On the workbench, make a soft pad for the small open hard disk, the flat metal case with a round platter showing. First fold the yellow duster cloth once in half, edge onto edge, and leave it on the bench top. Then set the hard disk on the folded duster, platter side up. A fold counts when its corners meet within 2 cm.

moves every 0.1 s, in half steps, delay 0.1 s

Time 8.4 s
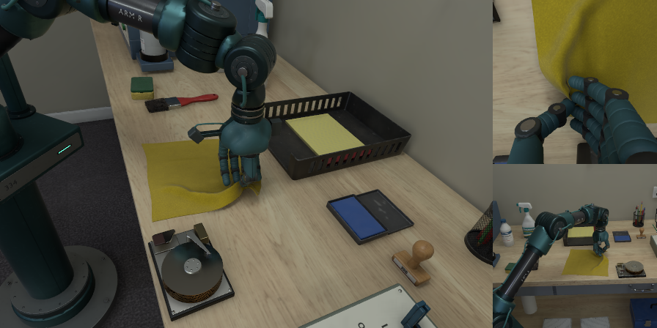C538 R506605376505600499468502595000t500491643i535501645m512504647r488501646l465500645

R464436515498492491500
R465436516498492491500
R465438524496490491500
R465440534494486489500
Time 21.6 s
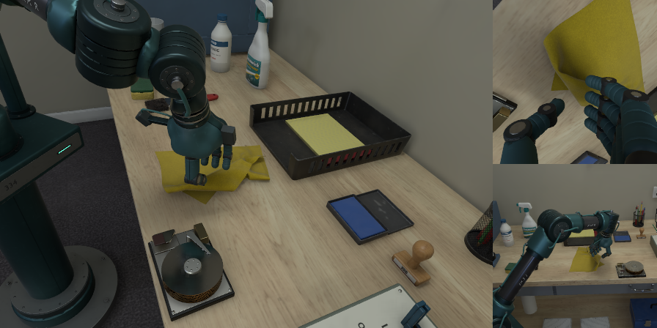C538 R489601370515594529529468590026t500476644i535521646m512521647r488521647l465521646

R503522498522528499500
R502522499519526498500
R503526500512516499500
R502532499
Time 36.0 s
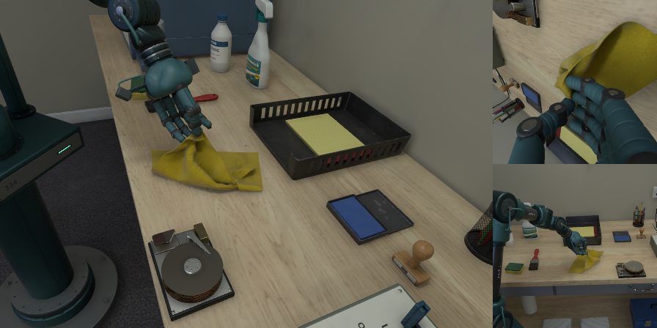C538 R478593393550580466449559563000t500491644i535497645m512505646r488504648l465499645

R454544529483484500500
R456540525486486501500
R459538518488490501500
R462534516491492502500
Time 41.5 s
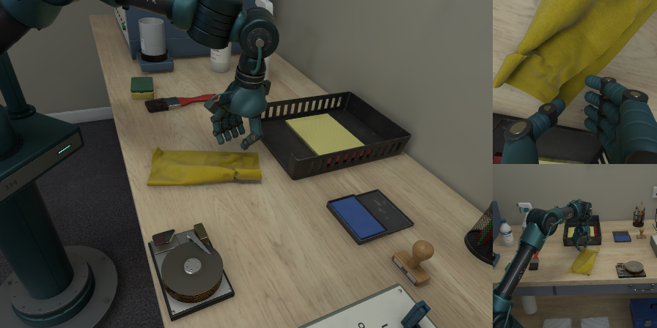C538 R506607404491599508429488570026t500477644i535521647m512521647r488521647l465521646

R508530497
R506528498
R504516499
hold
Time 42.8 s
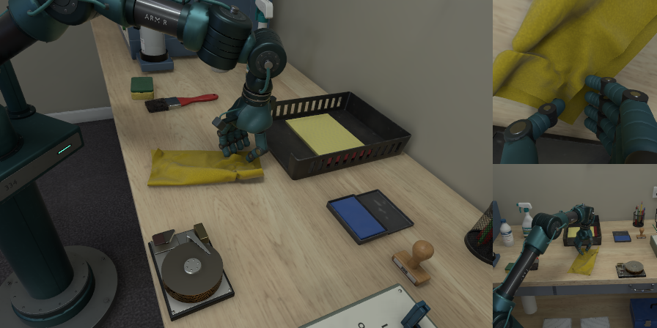C538 R509612405492599508429488570026t500477644i535521647m512521647r488521647l465521646

R504504515
R502504509t500498501
hold
hold
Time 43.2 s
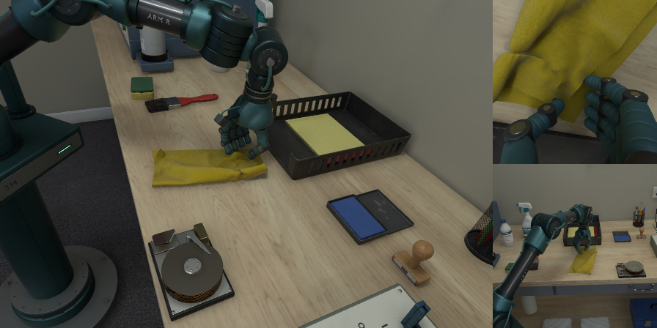C538 R509612408492599508429488570027t500476644i535521647m512521647r488521647l465521646

hold
R498504501505506496500t500499501
R498504501508514491500
R500506500512520486500
R501506502514524485500
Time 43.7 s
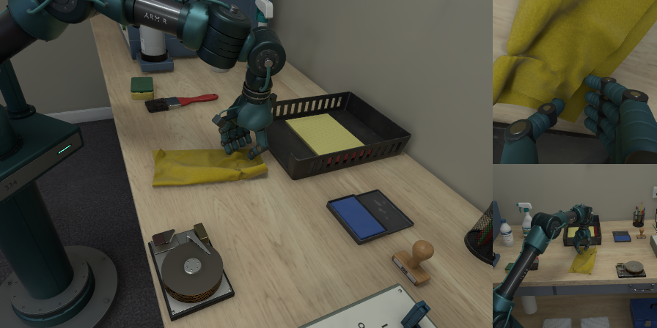C538 R509613408496599512433489573026t500477645i535521647m512521647r488521647l465521646

R498504501514522485500
R498504501512516489500
hold
R498506501503504498500
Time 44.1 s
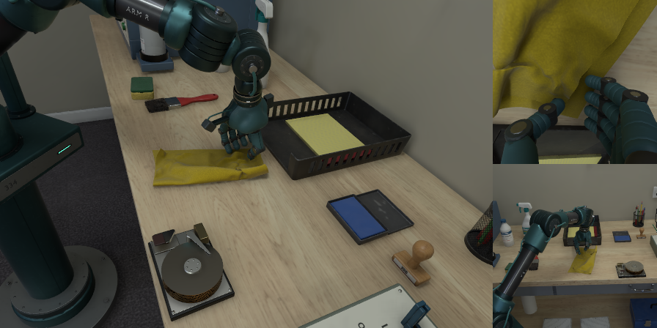C538 R510612408507598519442489581026t500477645i535521647m512521647r488521647l465521646

hold
hold
hold
R503506500500494500500t500496500i500505500m500503500r500503500l500503500
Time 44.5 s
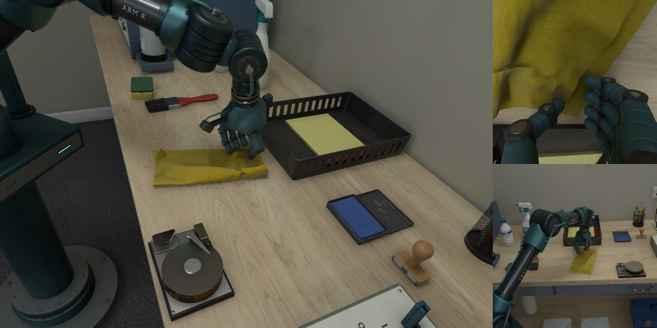C538 R510612408509598519443489581026t500476645i535520646m512521647r488521647l465521646

R504506499499486498500t500491500i500509500m500507500r500507500l500507500
R506506501499482498500t500490500i500510500
R506504501500484497500t500489500i500509501
R503504500500490497500t500490500i500507501
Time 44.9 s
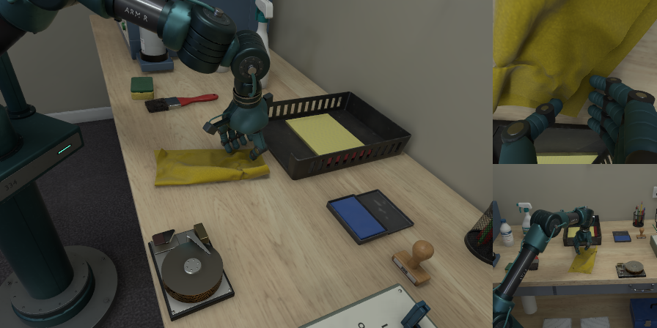C538 R510613408508598519435490575037t500472644i535528646m512527647r488527647l465527647

hold
Rt500494500
Rt500497500r500499500
Rt500504500i500500501m500498500r500498500l500498500
Rt500509499i500498500m500497499r500497499l500497499
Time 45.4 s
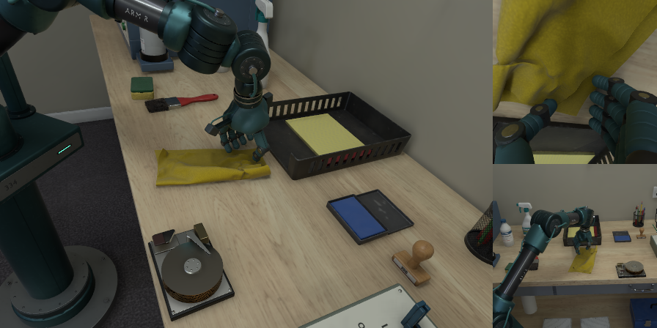C538 R511613408508598519433491574044t500466644i535530646m512528647r488527647l465528647

Rt500510498i500497500m500497499r500497499
Rt500509499m500497500l500497500
Rt500505499i500497500r500498500
Rt500502500r500498500
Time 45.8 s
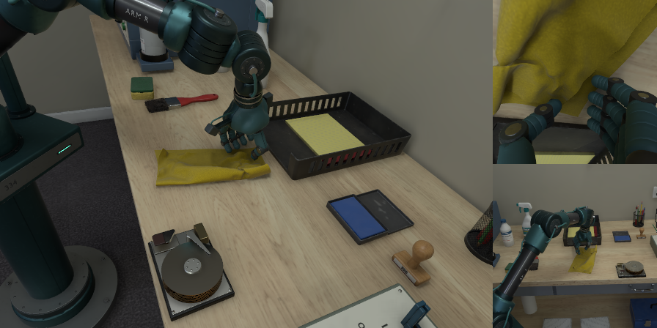C538 R510613408508598519433490574032t500474643i535529646m512524646r488524646l465525646

Rt500500501m500499500
R500490500t500499501
R497472500t500498501
R496460495499504498500t500497501i500499501m500502500r500503501l500502500
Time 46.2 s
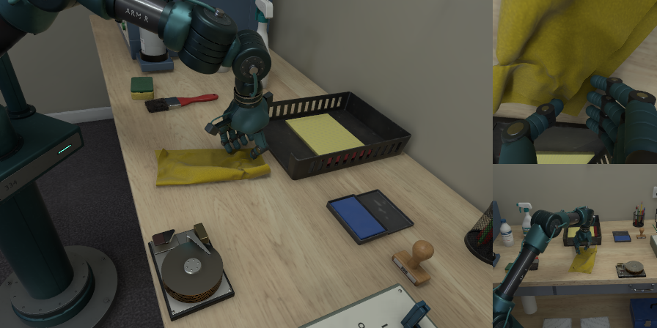C538 R510611408508598520433490574031t500475644i535526646m512524646r488523646l465524646

R500464490499510498500t500495501i500501501m500504501r500505501l500504501
R505474486499520498500m500504500l500504500
R508484484497530500500i500501500
R508488481496534498500
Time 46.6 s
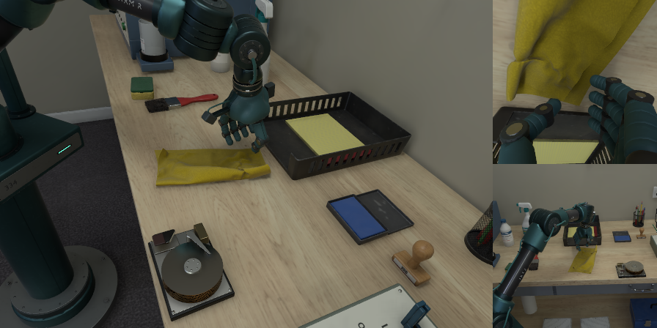C538 R511605405511598517444492582038t500471644i535527647m512527647r488527647l465527647

R508490481496534498500t500499500
R507492482498528497500
R508494487498522497500
R504496492499512498500
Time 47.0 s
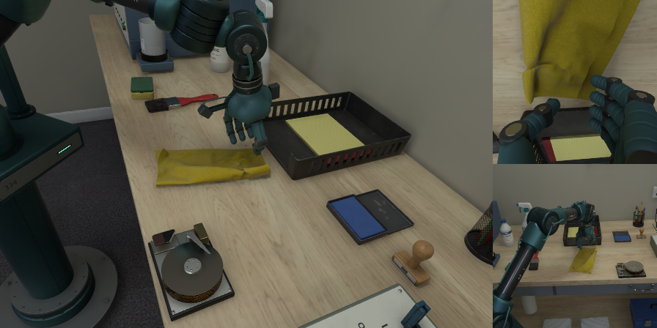C538 R513603402516598513461494592039t500470645i535528647m512528646r488527647l465528646

hold
hold
hold
Rt500503500i500511501m500512501r500497500l500494502
Ri500514502m500514502
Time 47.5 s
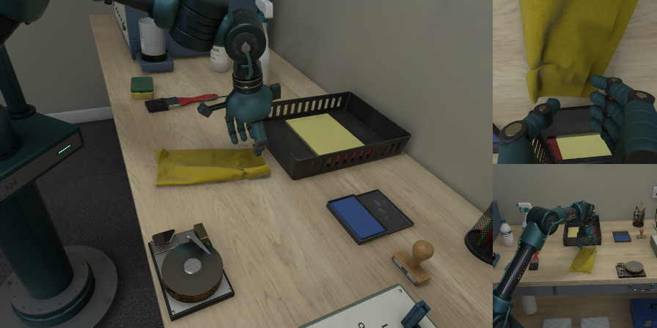C538 R513603402516598512463495593040t500470645i535530647m512530647r488527647l465527647

Ri500514501m500514501l500493501
Ri500514500m500514500l500491499
Ri500514500m500514500l500490499
Ri500514499m500514499l500491499
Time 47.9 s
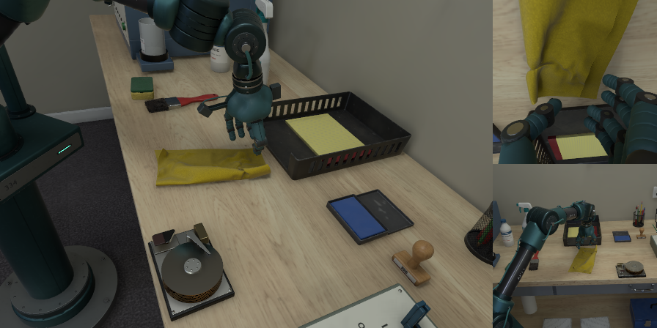C538 R513603402516598512462495593046t500473644i535548648m512548648r488525647l465517647

Ri500514498m500514498
Ri500514497m500514497
Ri500514497m500514497
Ri500512497m500511498
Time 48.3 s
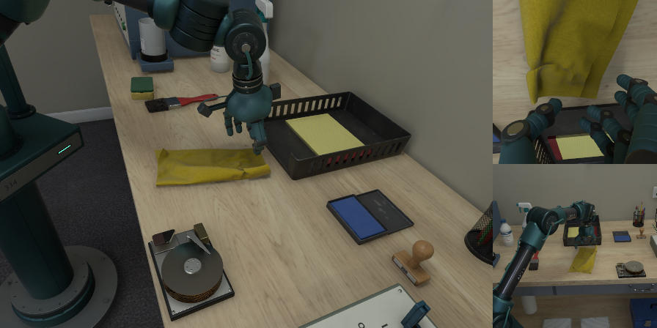C538 R513603402516598512462495593054t500473644i535565646m512565646r488524647l465512647

Ri500509498m500508498
Ri500507498m500507498
Ri500506499m500506499
R503504498498498501500i500505499m500505499
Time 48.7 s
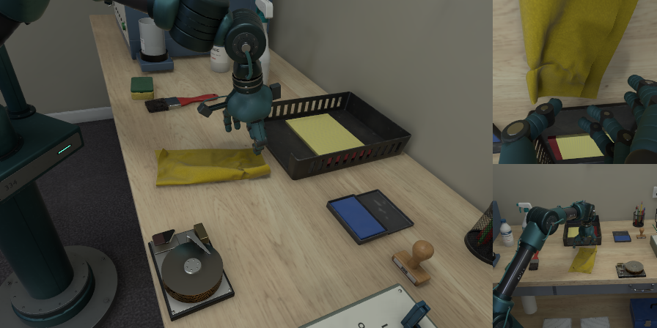C538 R513603402516598512462495593059t500473644i535575644m512575643r488524647l465511647

R508510494496492505500i500505499m500504499
R513518490492486509500i500505499m500505499
R516526485491480512500i500505499m500505499
R518526487491480512500i500505498m500505499
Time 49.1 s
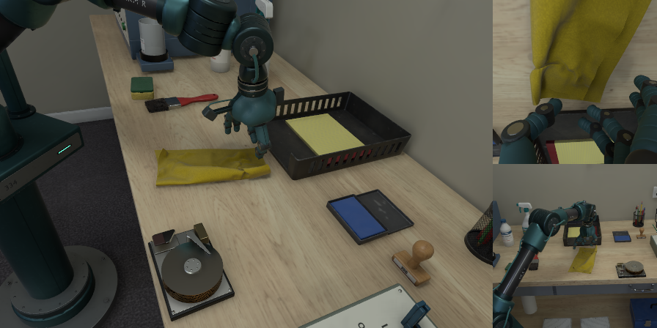C538 R515606400510599509455496589062t500473644i535582642m512581642r488524647l465511647

R515524486493482510500i500506497m500505498
R511520492494488509500i500506497m500506497
R507522492498496507500m500506497
R505524496500500507500i500504498
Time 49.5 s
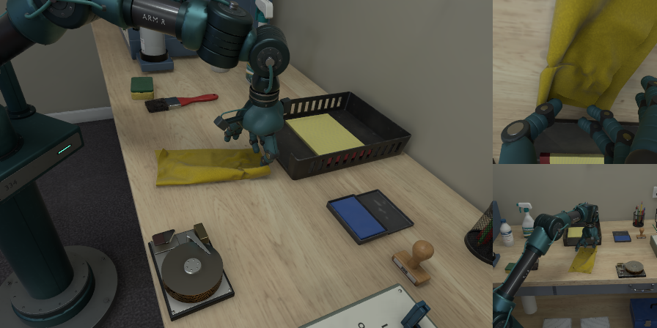C538 R517611397503600506447496585065t500473644i535588639m512588639r488524647l465511647

R503522498500500507500i500503498m500504498
R502518499
hold
hold
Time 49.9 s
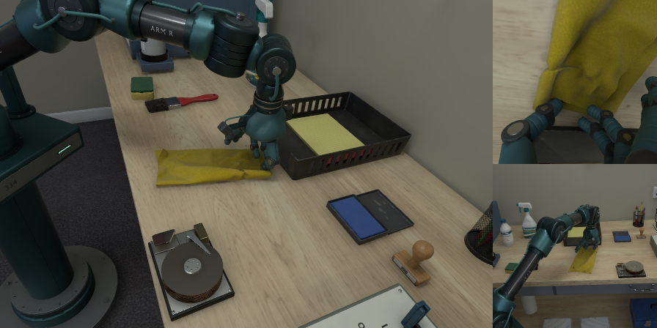C538 R517613397500600506448495585066t500474644i535591637m512592637r488524647l465511647

hold
R498508501500500493500
R497508502498500484500
hold
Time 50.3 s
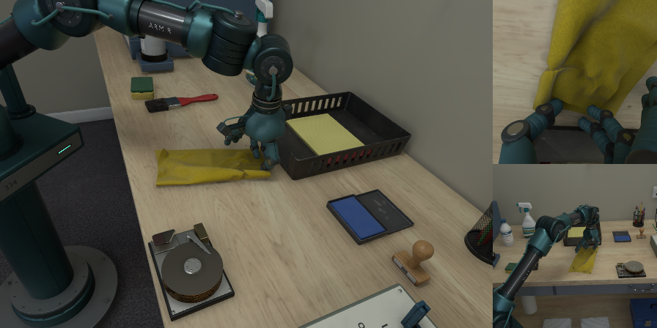C538 R517613397505600505448498585066t500474644i535591637m512592637r488524647l465511647

hold
hold
Rr500509500
Rr500514502
hold
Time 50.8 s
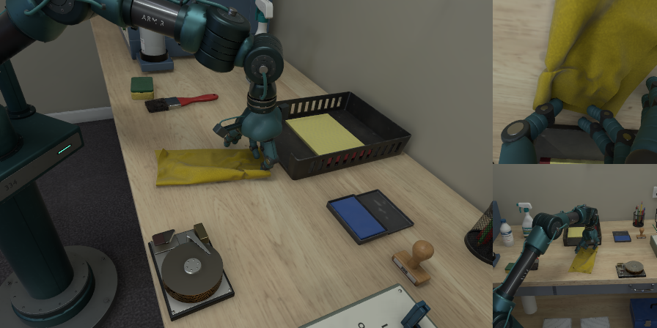C538 R517613397507600505447500585068t500474644i535591637m512592637r488527647l465511647

Rr500514501
R499506498500500500500r500514501
Rr500514500
Rr500514500
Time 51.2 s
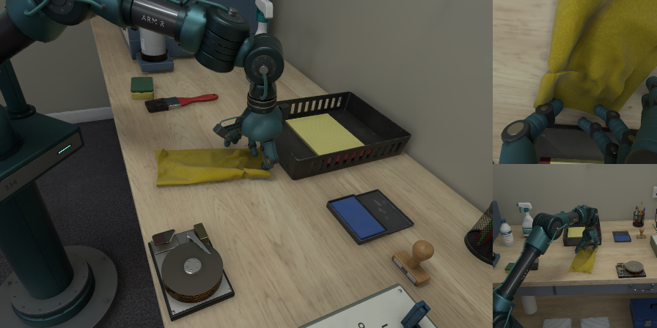C538 R517613397507600505447500585072t500474644i535591637m512592637r488536647l465511647

Rr500514500
Rr500514499
Rr500512499
Rt500499500
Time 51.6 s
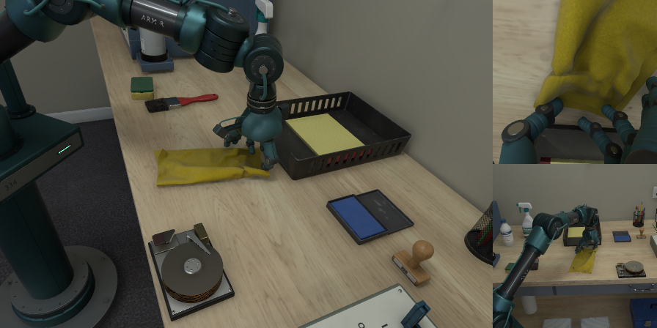C538 R517613397507600505447500585078t500475644i535591637m512592637r488549647l465511647

Rt500500499
Rt500502498
Rt500504498
Rt500502499
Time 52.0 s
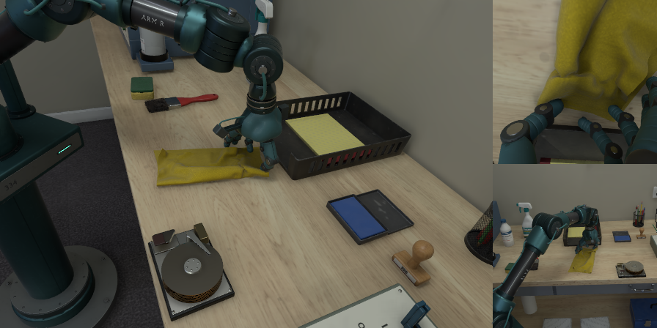C538 R517614397507600505447500585079t500476642i535591637m512592637r488555646l465511647

Rt500499501
R500502500t500485502i500486507m500486507r500485500l500511501
R498490501t500472502i500458510m500455510r500486500l500526500
R497474500t500465500i500462508m500461508r500489500l500533499
